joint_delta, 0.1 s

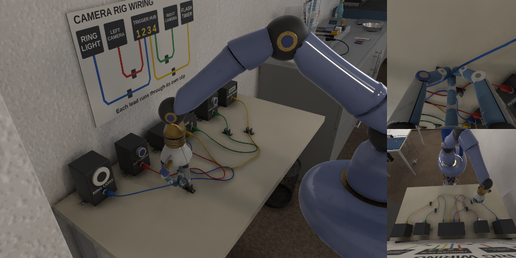R joints -19 47 11 85 -11 49 44, 543 233 830, 1 0 -100, 98 -18 1, 2, tips 0 -10 146, 9 5 146, -7 4 145. Torso joints 502. Base. Camera 72 730 1456, 53 -66 -54, -80 -60 -5

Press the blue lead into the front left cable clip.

R541476522554484478410499t500501500i499499500m499500501 B500500500
